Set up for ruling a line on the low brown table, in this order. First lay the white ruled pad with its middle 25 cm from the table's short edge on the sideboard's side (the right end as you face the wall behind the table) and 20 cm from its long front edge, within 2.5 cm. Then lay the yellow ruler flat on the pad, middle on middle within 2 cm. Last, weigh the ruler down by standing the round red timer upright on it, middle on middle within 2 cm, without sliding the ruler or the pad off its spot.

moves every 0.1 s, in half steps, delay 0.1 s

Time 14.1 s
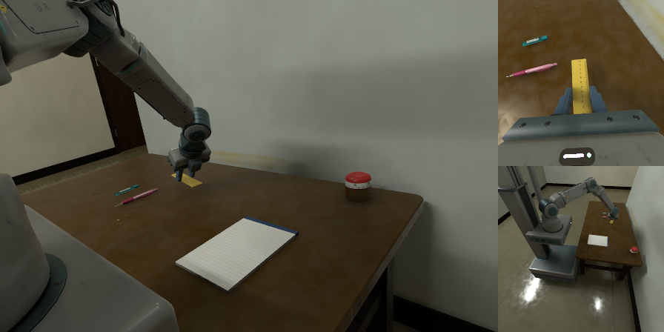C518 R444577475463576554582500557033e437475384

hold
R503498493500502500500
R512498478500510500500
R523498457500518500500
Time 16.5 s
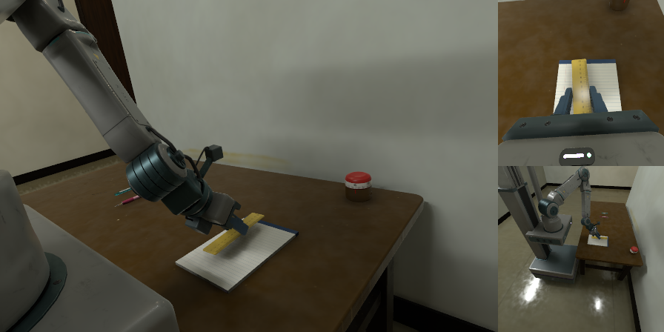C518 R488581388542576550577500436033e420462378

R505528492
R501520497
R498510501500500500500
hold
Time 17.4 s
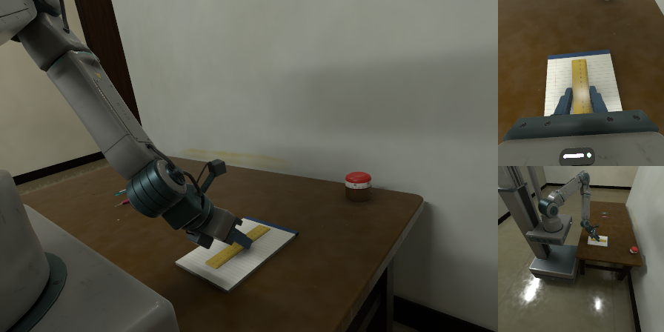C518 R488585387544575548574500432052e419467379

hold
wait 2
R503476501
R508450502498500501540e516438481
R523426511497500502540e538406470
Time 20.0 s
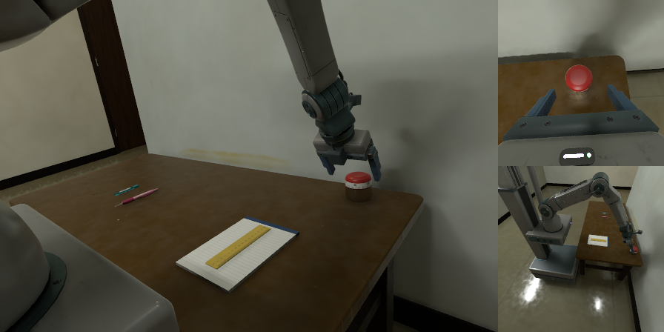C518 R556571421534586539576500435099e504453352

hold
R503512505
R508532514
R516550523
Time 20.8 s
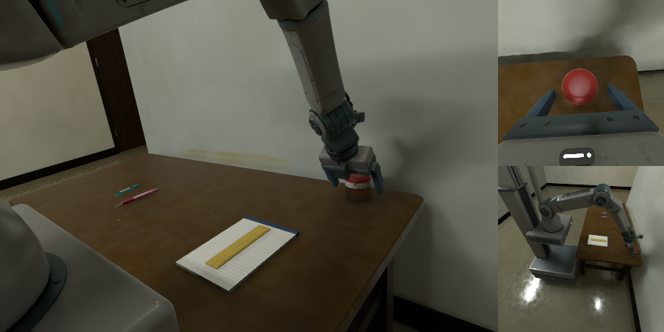C518 R560584427533586538576500435099e510470355

Re502512503
hold
hold
hold
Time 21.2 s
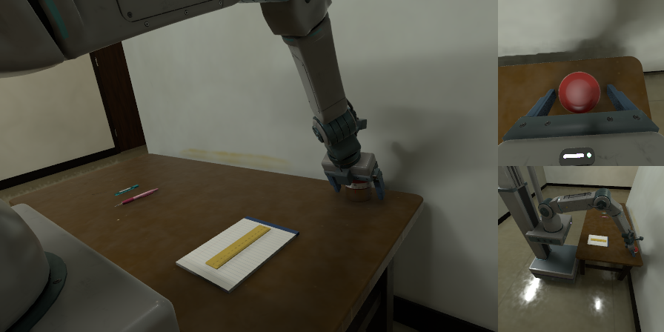C518 R561586428533586539576500435099e510471355

R500500500500500500460
R500500500500500500460
R500500500500500500460
R500500500500500500490
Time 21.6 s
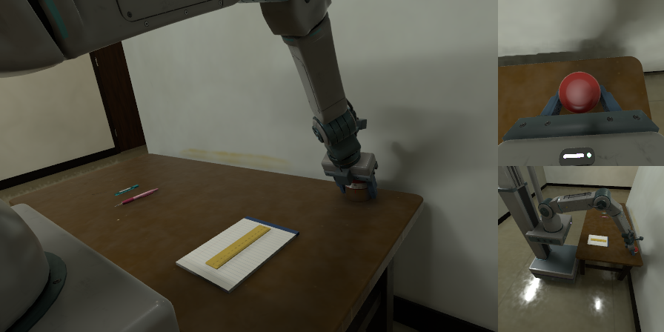C518 R561586428533586539576500435061e510471355

R500500500500500500490
R500500500500500500490
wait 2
R499482498
R496464498
R484446493
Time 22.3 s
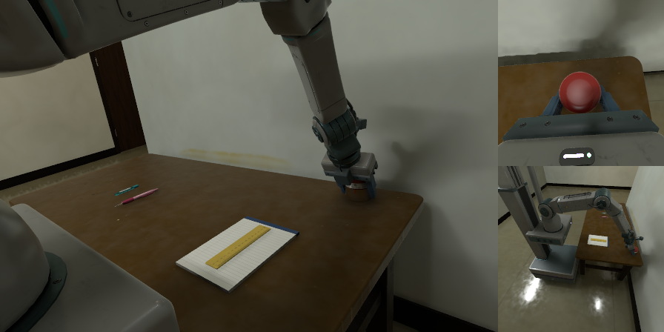C518 R561584428533586539576500435061e510468354

R468444482
R448454473
R440472467500498500500
R444490471
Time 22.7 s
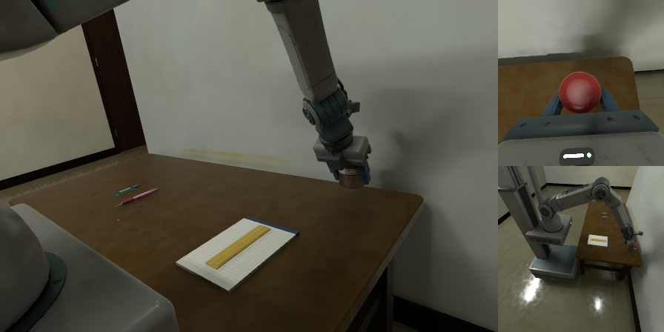C518 R553574424533586539576500435061e499454357

R457494477
R477500486
R492498495
hold
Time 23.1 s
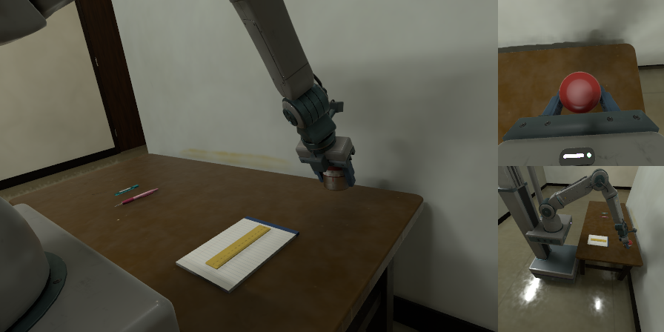C518 R546573420533586539576500435061e490451362

hold
R478500488
R453500473
R425498459
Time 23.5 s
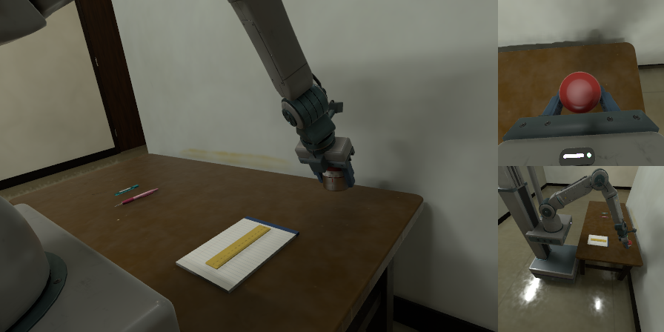C518 R543574418533586539576500435061e484450365

R413500450
R403500445
R401500443
R401500443
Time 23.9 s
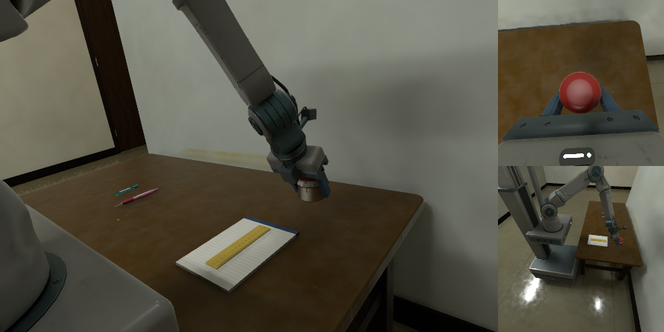C518 R524573408533586539576500435061e460447372

R401500443498498501500
R400500442
R401502443
R404512447e416508500
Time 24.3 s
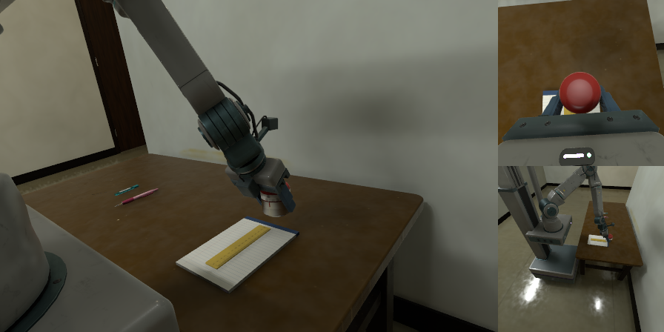C518 R504573395533586539577500436061e440445373

R414524452e423522505
R441536466e447538514
R470542481
R489538493
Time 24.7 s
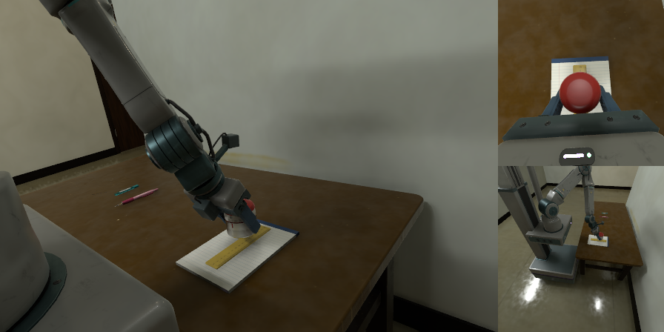C518 R489579387533586539577500436061e429452375

R496526498
R500512500
hold
hold
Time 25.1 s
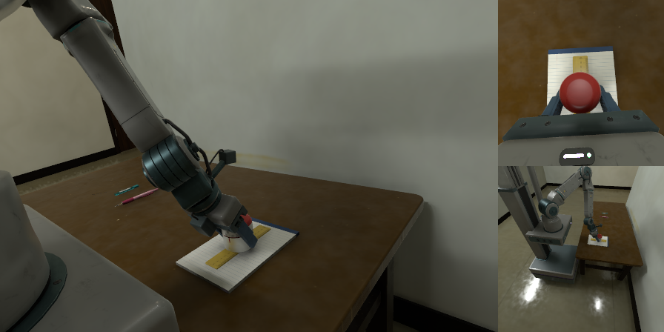C518 R488583387533586539577500436061e428456377

R500502500500500500535
hold
hold
hold
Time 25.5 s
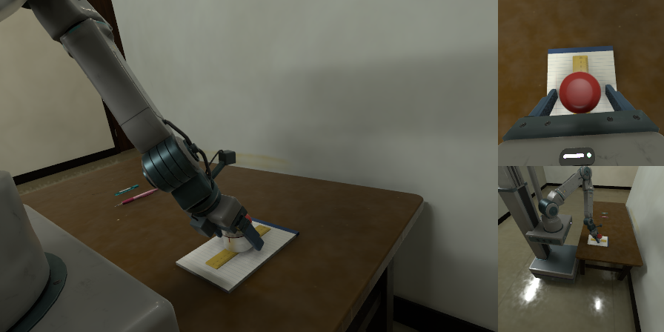C518 R488584387533586539577500436096e428456377

R498490497
R492472491
R487448482
R482430478
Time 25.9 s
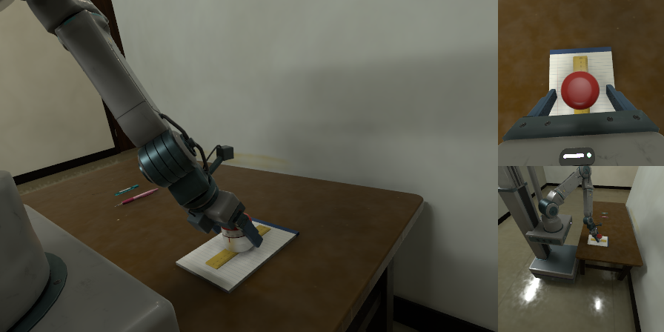C518 R486578385533586539577500436096e426450374

R483418484
R488410500
R493406511
R496406517
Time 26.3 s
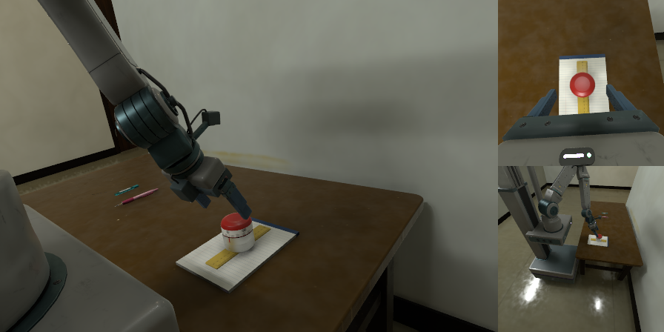C518 R483560384533586539577500436096e426430359

R497418511
R497436507
R498462504
R499484503
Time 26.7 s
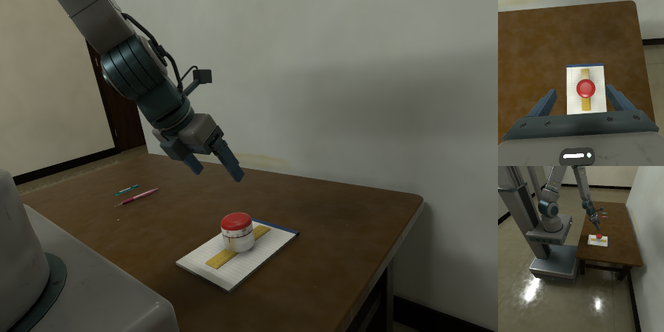C518 R483546385533586539577500436096e428417344

hold
R500500500
hold
hold
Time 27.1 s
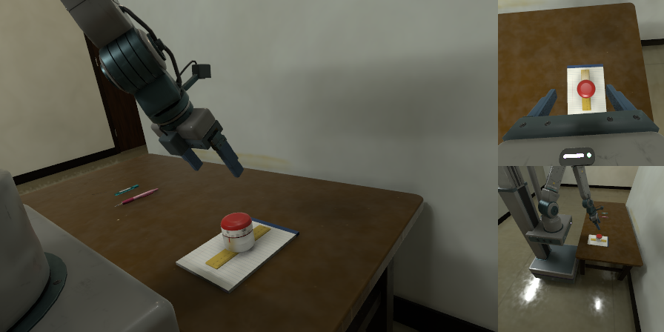C518 R483546386533586539577500436096e428417344

hold
hold
hold
hold
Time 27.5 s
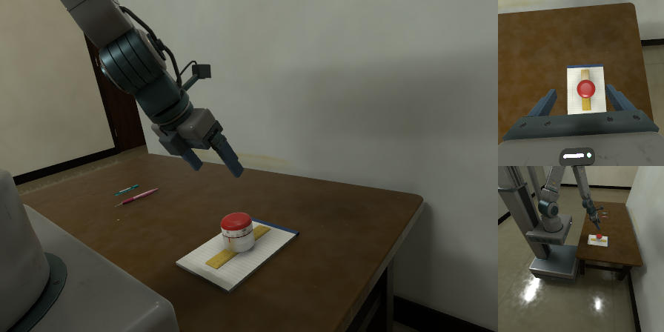C518 R483546386533586539577500436096e428417344

done
